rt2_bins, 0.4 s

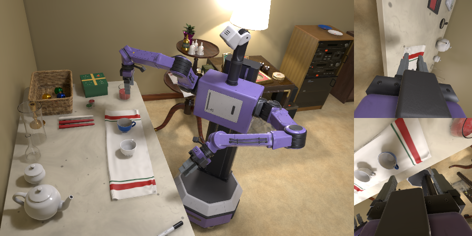R 254 -532 226, -2 6 -100, -92 -40 -1, 94. L 599 5 152, 61 -44 -66, 44 -51 74, 24. Camera 1461 304 1119, -74 -31 -60, -46 88 10

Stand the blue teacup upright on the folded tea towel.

0 128 127 129 128 128 127 0 128 128 128 128 128 128 189
